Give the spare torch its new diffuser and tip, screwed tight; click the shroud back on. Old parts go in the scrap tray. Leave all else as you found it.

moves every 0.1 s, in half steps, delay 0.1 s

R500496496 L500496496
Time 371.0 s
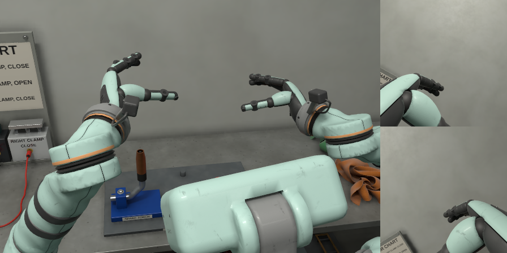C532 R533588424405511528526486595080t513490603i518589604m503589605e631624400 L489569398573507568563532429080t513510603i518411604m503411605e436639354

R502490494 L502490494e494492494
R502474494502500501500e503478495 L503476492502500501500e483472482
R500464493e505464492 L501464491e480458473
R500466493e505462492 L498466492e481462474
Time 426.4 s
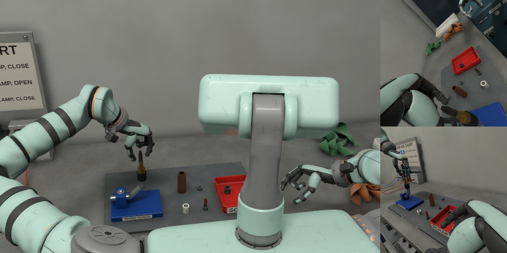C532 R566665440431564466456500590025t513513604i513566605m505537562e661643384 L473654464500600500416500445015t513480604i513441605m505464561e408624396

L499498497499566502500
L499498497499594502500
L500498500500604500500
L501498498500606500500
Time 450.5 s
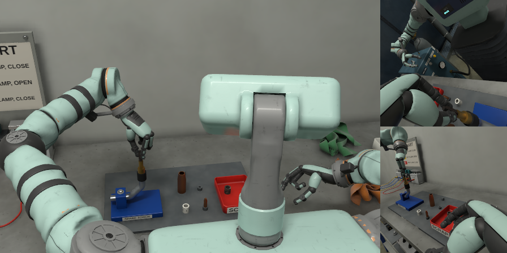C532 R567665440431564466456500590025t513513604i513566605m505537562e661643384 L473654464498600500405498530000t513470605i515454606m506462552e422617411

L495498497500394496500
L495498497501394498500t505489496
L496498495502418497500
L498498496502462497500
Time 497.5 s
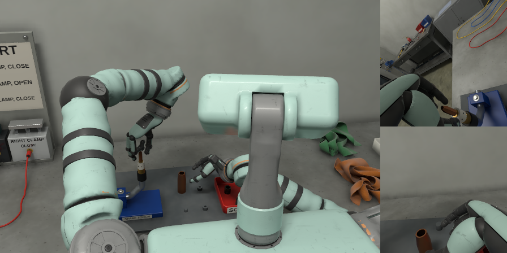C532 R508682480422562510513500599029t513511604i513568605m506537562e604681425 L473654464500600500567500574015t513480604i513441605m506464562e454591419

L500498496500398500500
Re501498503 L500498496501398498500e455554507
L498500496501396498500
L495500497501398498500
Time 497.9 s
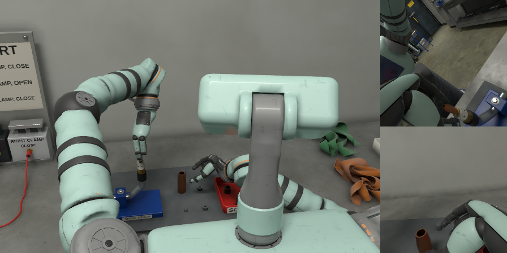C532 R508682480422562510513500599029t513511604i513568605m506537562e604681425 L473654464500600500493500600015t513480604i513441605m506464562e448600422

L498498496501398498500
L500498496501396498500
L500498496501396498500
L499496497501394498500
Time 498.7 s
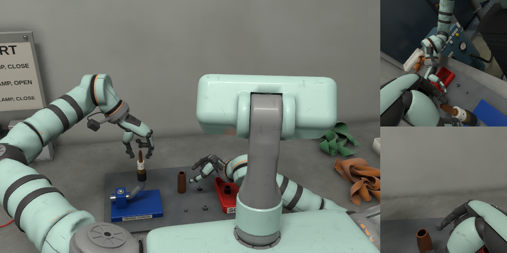C532 R508682480422562510513500599029t513511604i513568605m506537562e604681425 L472654464499600498400499499015t513480604i513441605m506464562e414621405

L504494498504442498500
hold
L503496499503498499500
hold
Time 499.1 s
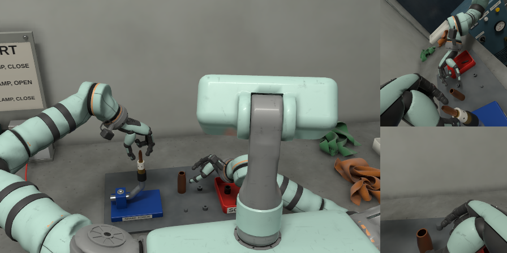C532 R508682479422562510513500599029t513511604i513568605m506537562e604681425 L473654464500600500411500455015t513480604i513441605m506464562e409621397

hold
hold
L502498497500500500500
Lt500496500i500505500
L499498497
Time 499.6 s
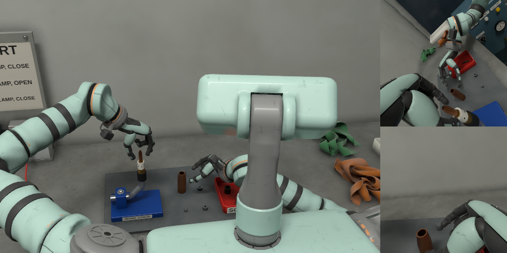C532 R508682480422562510513500599029t513511604i513568605m506537562e604681425 L473654464500600500411500455015t513480604i513441605m506464562e408621397

Lt500496500i500505500
Lt500497500i500505500
Lt499497500i500505500
Lt500497500i501506500
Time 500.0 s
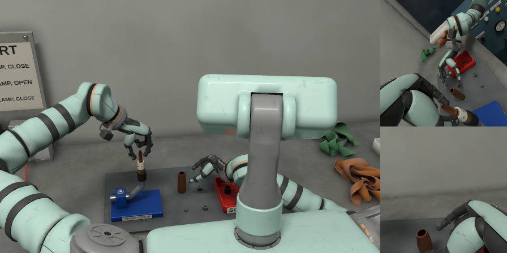C532 R508682480422562510513500599029t513511604i513568605m506537562e604681425 L472654464500600500411500455008t513476604i513446605m506464562e408621397

Lt500497500i501506500
Lt500496500i501506500
Li500501499
Lt500496500i500500499
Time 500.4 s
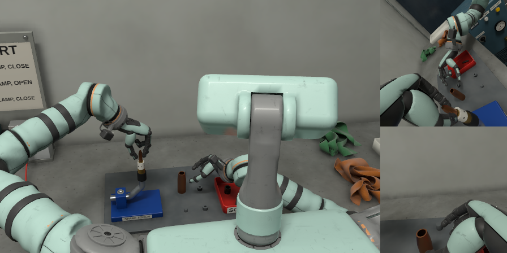C532 R508682480422562510513500599029t513511604i513568605m506537562e604681425 L473654464500600500411500455002t513473604i513451606m506464562e408621397

Lt500496500
Lt500499500i500504499
Lt500497499i501509498m500500499
Lt501494497i502512496m500500497
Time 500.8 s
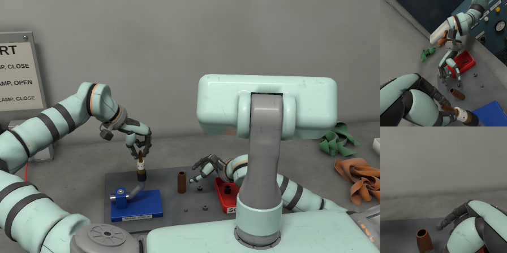C532 R508682480422562510513500599029t513511604i513568605m506537562e604681425 L472654464500600500411500455000t513470605i513450606m506464562e408621397

hold
L500498496t501492498m500500497
L499498494500524500500t500492498m500500497
L499498494499566502500
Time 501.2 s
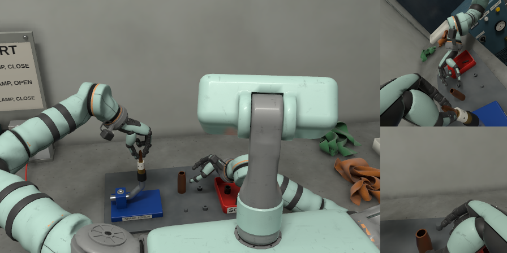C532 R508682480422562510513500599029t513511604i513568605m506537562e604681425 L473654464500600500411500455000t513470604i513453605m506464559e408621397

L499498497499596502500i502511497m500500497
L501498498500604500500
L501498498500604500500
L499498497500604500500t502494498m500500498
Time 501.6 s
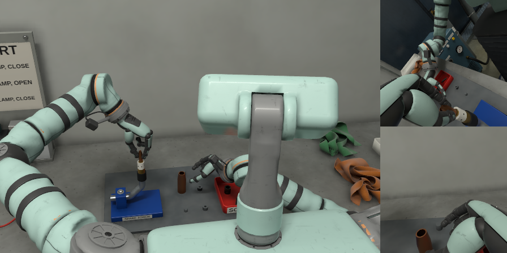C532 R508682480422562510513500599029t513511604i513568605m506537562e604681425 L473654464500600500401500517000t512469604i514452606m506464556e417620407

L499498497500604500500
L499498497502606501500
L499498497502606501500m500499499
L499498497501604503500
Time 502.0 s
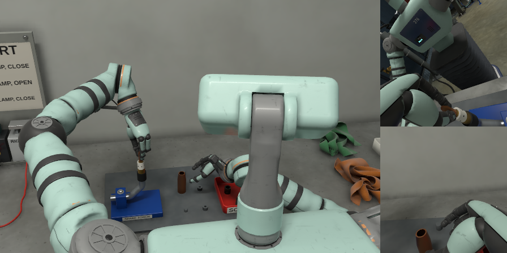C532 R508682480422562510513500599029t513511604i513568605m506537562e604681425 L473654464501600500444501583000t512469604i514452606m506464554e433611418

L499498497502604501500
L499496497500606500500
L499496497499606502500
L499498497502606501500
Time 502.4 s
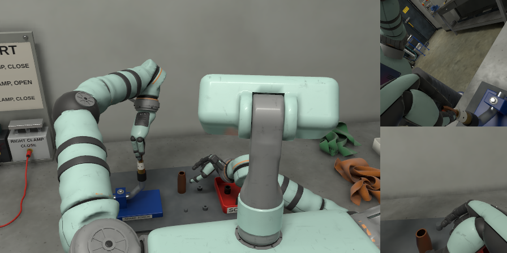C532 R508682479422562510513500599029t513511604i513568605m506537562e604681425 L473654464501600500520500598000t513470604i514453606m506463553e450599422

L499498497502604501500
L499498497500604500500
L499498497500604500500e478474479
L499496497500604500500
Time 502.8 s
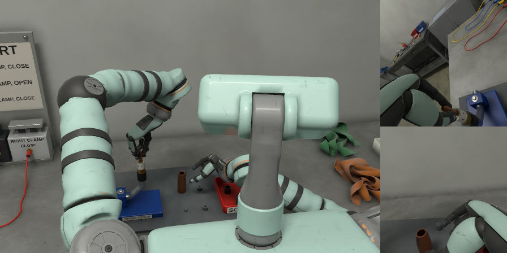C532 R508682479422562510513500599029t513511604i513568605m506537562e604681425 L473654464500600500585500553000t513470604i514453606m506463553e453589418

L498496499500602500500
L501498498500602500500
L501496498500604500500
L499496497499604497500
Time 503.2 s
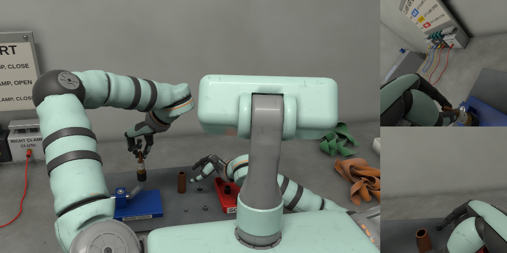C532 R508682480422562510513500599029t513511604i513568605m506537562e604681425 L473654464499600500597501475000t513470604i514453606m506463553e443584411

L499498497499602497500e417518456
L502498497500602500500
L500498496498602499500
L500498496499602497500
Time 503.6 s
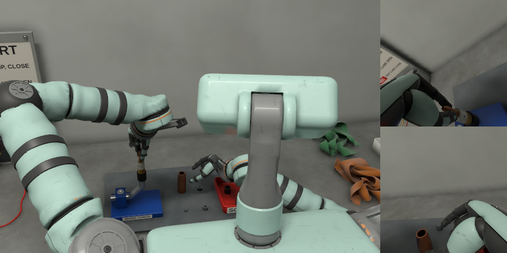C532 R508682480422562510513500599029t513511604i513568605m506537562e604681425 L473654464499600500549501413000t513470604i514453606m506463553e426586401

L499496497501578498500
L499496497501536498500
hold
hold
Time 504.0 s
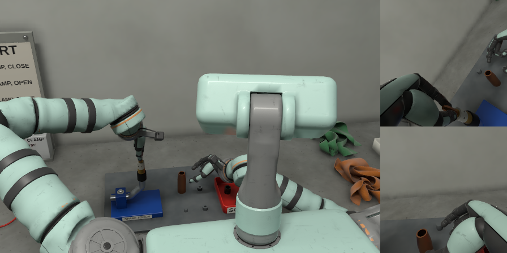C532 R508682480422562510513500599029t513511604i513568605m506537562e604681425 L473654464499600501494501400000t514470604i514453606m506463553e416592393

hold
Lt500496499i500505498
Lt501500500i500501500
Lt500501500i500499500
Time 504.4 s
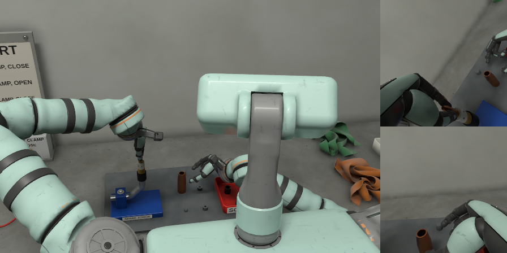C532 R508682480422562510513500599029t513511604i513568605m506537562e604681425 L473654464499600501494501400000t513470604i513452606m506463553e415592393

Lt500502500i500499500
Lt500503500i500498500
Lt500503500
Lt500509500i500490499m500500502
Lm500501506
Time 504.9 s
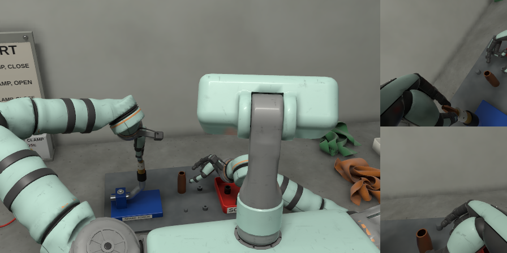C532 R508682480422562510513500599029t513511604i513568605m506537562e604681425 L473654464500600501495501400004t513473604i513449606m506463553e415592393

Lt499506500i499493499m500500504
Lm499500505
Lm499500504
Lm500500502
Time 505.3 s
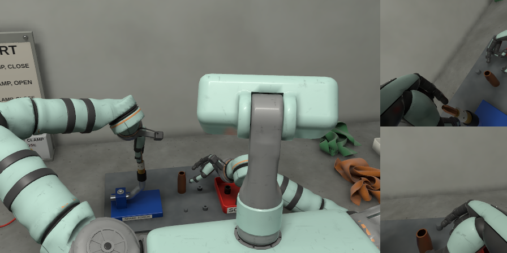C532 R508682480422562510513500599029t513511604i513568605m506537562e604681425 L472654464500600500495500400015t513480604i513441605m506463558e415592393

L501498498500476500500m500500502
L501498498498434499500
L502496497500406500500
L504496498501396503500m500500501
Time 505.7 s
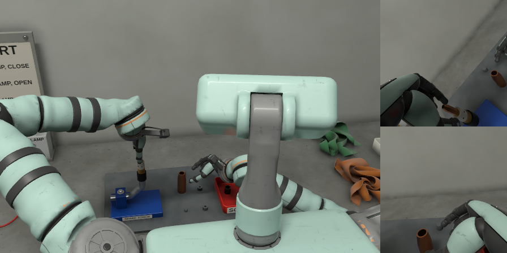C532 R508682479422562510513500599029t513511604i513568605m506537562e604681425 L472654464501600500518500402016t513481604i513440605m505463561e419590396

L504496498501394503500
L501496498499394502500
L501496498499396502500
L501498498501396503500
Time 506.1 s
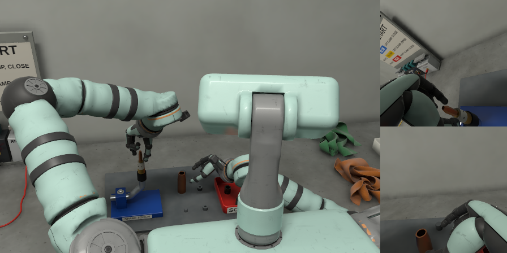C532 R508682480422562510513500599029t513511604i513568605m506537562e604681425 L472654464501600500584499445016t513481604i513440605m505464562e435585408

L500498496501394503500
L500498496500396500500
L501496498500396500500
L499496497499396502500
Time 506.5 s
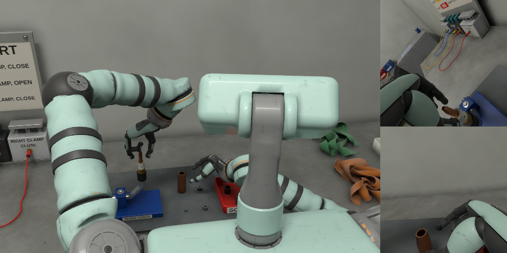C532 R508682480422562510513500599029t513511604i513568605m506537562e604681425 L473654464501600500597499522016t513481604i513440605m505464562e449588416

L499498497500398500500
L499500497502398501500
L499498497500396500500
L499498497500398500500
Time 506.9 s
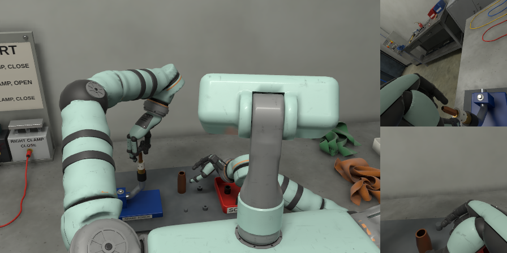C532 R508682480422562510513500599029t513511604i513568605m506537562e604681425 L473654464500600500551500586016t513481604i513440605m505464562e453594421

L498500496500398500500e447556501
L499500494500396500500
L498498496501398498500
L498498496501398498500
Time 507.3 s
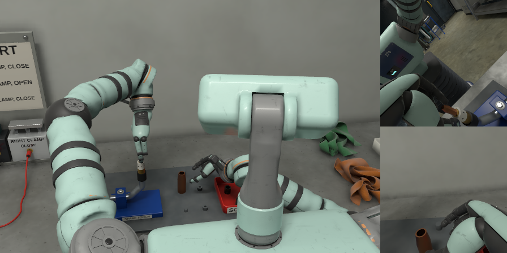C532 R508682480422562510513500599029t513511604i513568605m506537562e604681425 L473654464499600500473500596016t513481604i513440605m505464562e442606421

L499498494501396498500
L500498496503396499500e420558454
L501496498503394499500
L501496498503394499500
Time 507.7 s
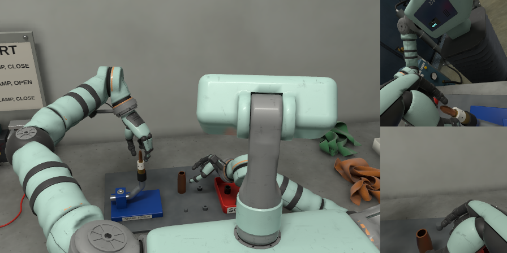C532 R508682480422562510513500599029t513511604i513568605m506537562e604681425 L472654463499600499413499549016t513481604i513440605m505464562e423618413

L502496497504396498500
L504496498504396498500
L504494498504420498500
L504494498504464498500
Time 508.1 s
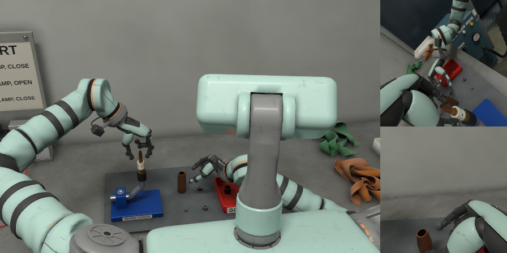C532 R508682479422562510513500599029t513511604i513568605m506537562e604681425 L472654464499600499405499470016t513481604i513440605m505464562e410623400

hold
hold
hold
L502496497500500500500t500496500i500505500
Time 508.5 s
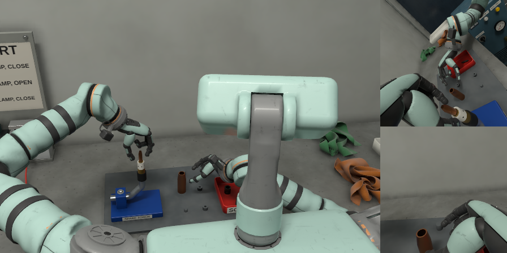C532 R508682480422562510513500599029t513511604i513568605m506537562e604681425 L472654464500600500411500455016t513481604i513440605m505464562e408623397

L502496497
L503498499t500496500i500505500
L503498499t500496500i500505500
Li500505500
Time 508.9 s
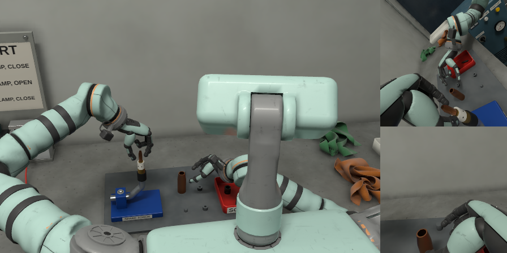C532 R508682479422562510513500599029t513511604i513568605m506537562e604681425 L472654464500600500411500455010t513477604i513445605m505464562e408623397

Lt500497500i501506500
Lt500496500i501506500
Li501506500
Lt500496500i500501499
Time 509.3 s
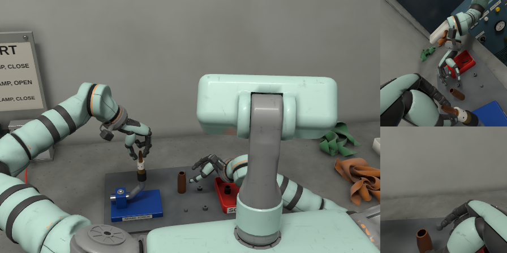C532 R508682480422562510513500599029t513511604i513568605m506537562e604681425 L473654464500600500411500455004t513473604i513451606m505463562e408623397

Lt500496500i500500499
Lt500496500
Lt500498499i501507499
Lt501495498i502512497m500500498
